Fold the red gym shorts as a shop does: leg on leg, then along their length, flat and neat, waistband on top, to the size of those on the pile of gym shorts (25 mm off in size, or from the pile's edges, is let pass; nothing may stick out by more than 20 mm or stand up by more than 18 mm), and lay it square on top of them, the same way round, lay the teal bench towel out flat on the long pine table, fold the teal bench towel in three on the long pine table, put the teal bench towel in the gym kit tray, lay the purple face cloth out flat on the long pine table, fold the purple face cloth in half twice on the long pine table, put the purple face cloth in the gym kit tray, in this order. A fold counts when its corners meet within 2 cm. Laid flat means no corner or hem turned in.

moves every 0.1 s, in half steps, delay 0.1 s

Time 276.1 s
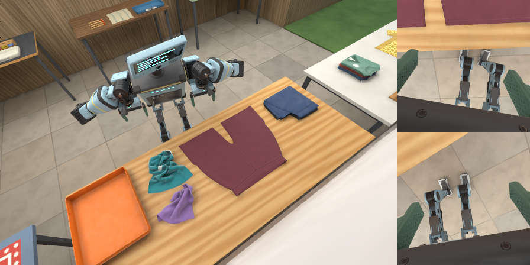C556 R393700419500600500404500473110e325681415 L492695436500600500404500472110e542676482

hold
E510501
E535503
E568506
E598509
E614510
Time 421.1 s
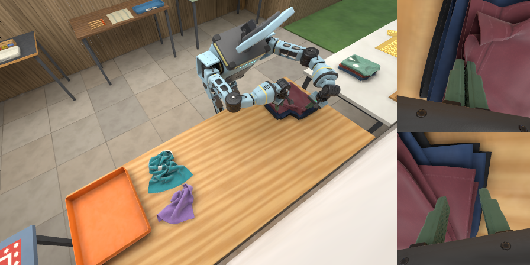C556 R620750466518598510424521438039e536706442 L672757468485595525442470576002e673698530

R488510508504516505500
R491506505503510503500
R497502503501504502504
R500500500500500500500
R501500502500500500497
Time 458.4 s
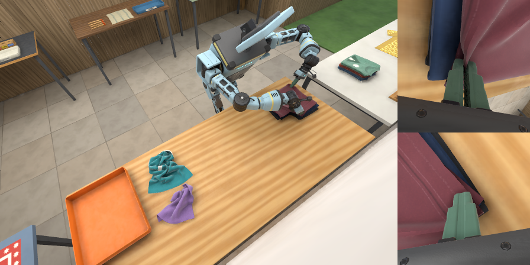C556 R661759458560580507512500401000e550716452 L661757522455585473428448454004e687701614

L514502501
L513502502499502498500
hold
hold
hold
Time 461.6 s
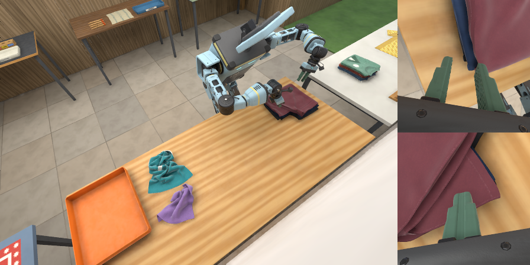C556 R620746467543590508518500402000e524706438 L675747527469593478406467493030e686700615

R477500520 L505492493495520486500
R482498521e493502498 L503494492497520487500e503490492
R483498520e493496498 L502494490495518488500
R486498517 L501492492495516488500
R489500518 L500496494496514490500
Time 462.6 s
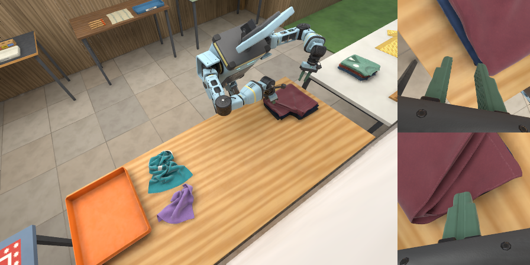C556 R614746474543590508518500402000e521706437 L676744524480596479403483517030e687698613

R507498496504506499506 L501498502502496499500
R513498494510514499503 L504496499502492499500
R518496493513518499500 L507494499502490496500
R521496490511518498503 L510492499502490496500
R524496487513520497500 L510490499502488496500
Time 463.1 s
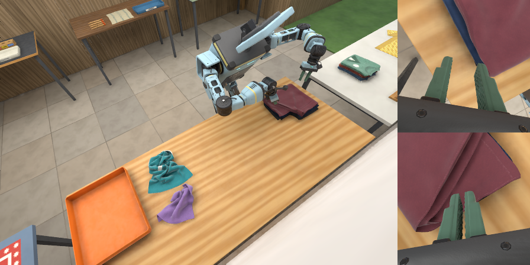C556 R617745473545589510506508401007e522707437 L678743524483596479402485510030e687698613

R526496488516524497504 L510488499503488497500
R528496486517524498500 L510488499505488496500
R529496485517524498504 L510488499503486495500
R532496485516526497500 L510488499502484496500
R535498488516526497504 L510486499502486496500
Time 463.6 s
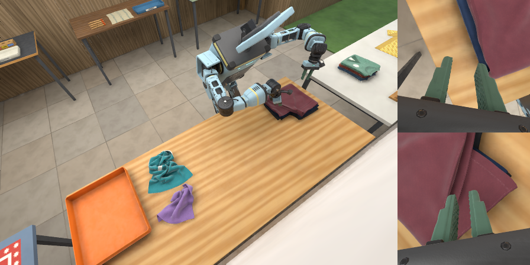C556 R625744469549586513484523404015e526710439 L680740524490597479401489497030e688697612

R536498490519526497500 L510484499503486495500
R538500488519528497505e519504507 L510484499505484496500
R542502487517528498500 L508484501505484496500
R543502486514528498504 L510484502506486498500
R545504487514528498500 L508484503506488498500
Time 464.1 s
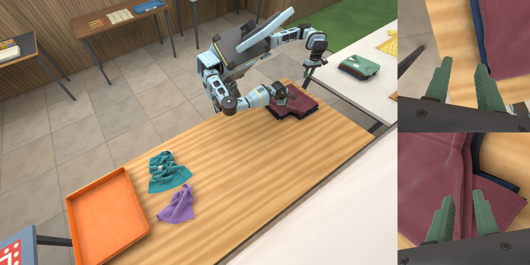C556 R636745466554583513461538416028e532711441 L683736524496598482402493483030e688696609

R545506487513528499505 L507484502506488498500
R546506489513526499500 L506484500506488498500
R548504488511524498504 L507486502506488498500
R548504488511524498500 L505488503506488498500
R545506487510522499503 L506488500506488498500
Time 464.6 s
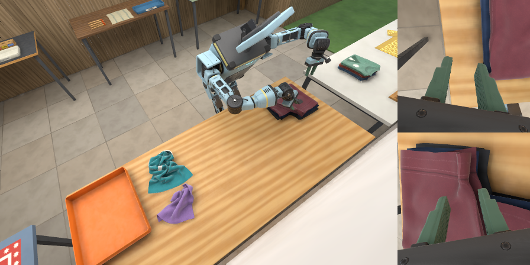C556 R649746462557581510443548433037e542713446 L685732524500599487404496472030e689694607

R540508489510520499500 L506488500504490499500
R533508490507518499500 L506488500504492499500
R520504496504510499500
R507500499
L500500500
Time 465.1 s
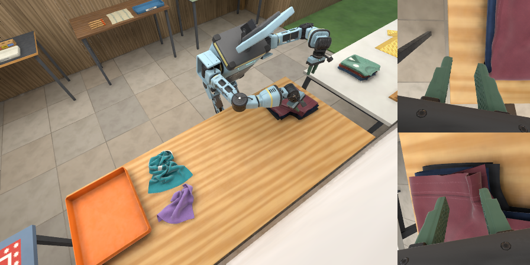C556 R656747460559581508436552443040e547714449 L686729524502600490406498466030e690693605

hold
R502502499500500500503
R506512495506502500500
R509522492511504498493
R513528491514504498500
R514532495513504499500e509516511
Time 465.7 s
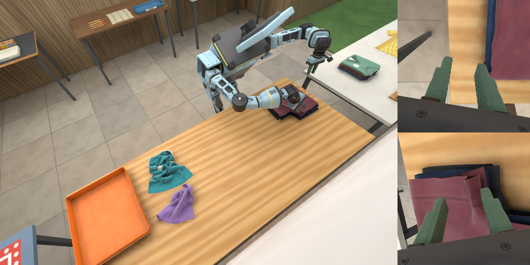C556 R657750459559580511435555447036e548717451 L686729524502600490406498466030e690693605

R517532501507502499500e511514512
R515530502e511512512
R508518501
R503506500
hold
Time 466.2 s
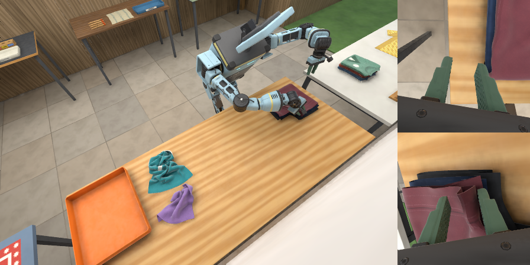C556 R660757459560579514435558451036e550719453 L686729524502600490406498466030e690693605

hold
R500502500500500500494
hold
R499502498
hold
hold
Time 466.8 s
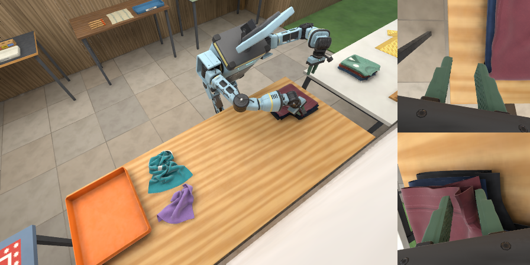C556 R660757459560579514435558451030e550719453 L686729524501600490406498466030e690693605

R500500500500500500494
hold
R497500500500500500492
hold
R499500498
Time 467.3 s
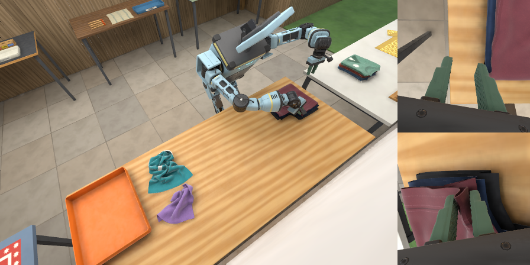C556 R660757459560579514435558451016e550719453 L686729524502600490406498466030e690693605

hold
hold
R500500500500500500494
R497500500
hold
hold
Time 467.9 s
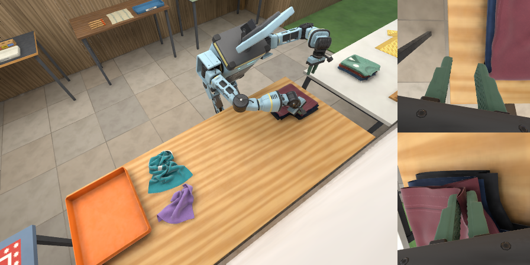C556 R659757458560579514435558451010e549719452 L686729524502600490406498466030e690693605

hold
R500500500500500500497
hold
R500502500500500500503
hold
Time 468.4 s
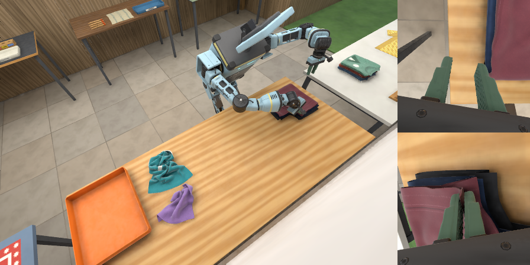C556 R659757458560579514435558451005e549720452 L686729524502600490406498466030e690693605

R499500498500500500495
hold
hold
hold
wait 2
R500500500503500495500
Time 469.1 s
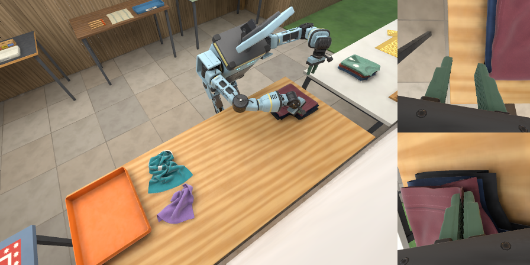C556 R659757458560579514435558451003e549720452 L686729524502600490406498466030e690693605

R500502500509498489500
R500502500512498487500
R500502500512498484500
R500500500514498483500
R500502500514498483500
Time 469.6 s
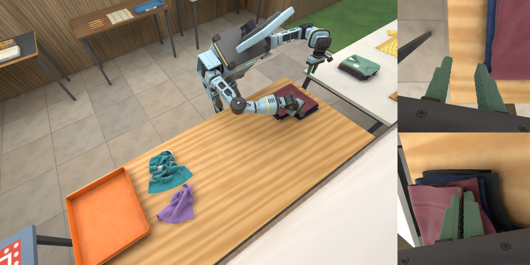C556 R659758458568570521443569455003e544726451 L686729524501600490406498466030e690693605

R501502502512496484500
R500502500509498486500
hold
hold
hold
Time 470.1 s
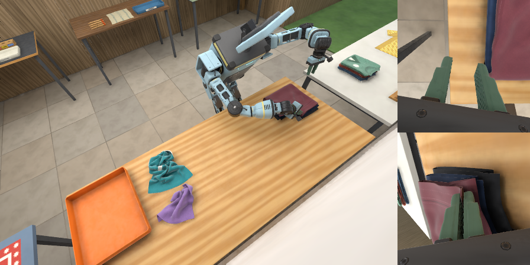C556 R659758458575561528451578461003e542731451 L686729524502600490406498466030e690693605

hold
R497500500502498499514
R495502497502498499506
R495504497500500500500
hold
hold
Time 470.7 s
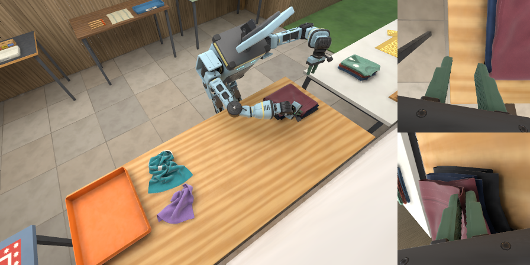C556 R658758458575560528452578461008e541732451 L686729524502600490406498466030e690693605

R499502498501500502503
R496502498
R493504495
R488506492498500501500
R485506489
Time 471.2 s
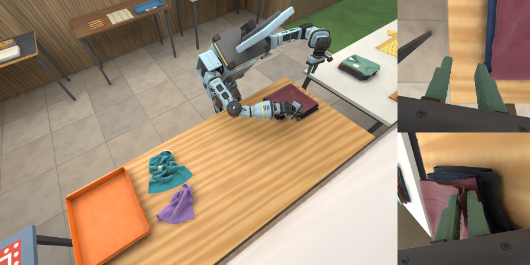C556 R658758458575560529452579461010e540732451 L686729524501600490406498466030e690693605

R482506489
R481508490
R481506490
R482506489
hold
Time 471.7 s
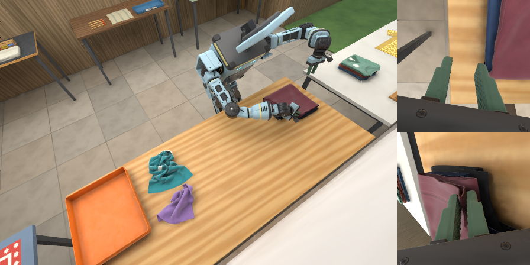C556 R654758456575560528452579461010e536733449 L686729525501600490406498466030e690693605

R495506494
hold
hold
R492496494e492490491
R486486493 Le498494501
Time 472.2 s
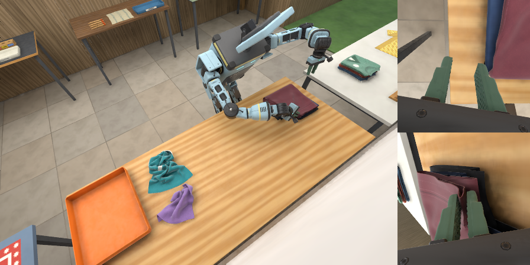C556 R652758455575560529452578461011e535732448 L686729524501600490406498466030e690694605

R486478493
R490476498
R490478498
R490476498
R493484498
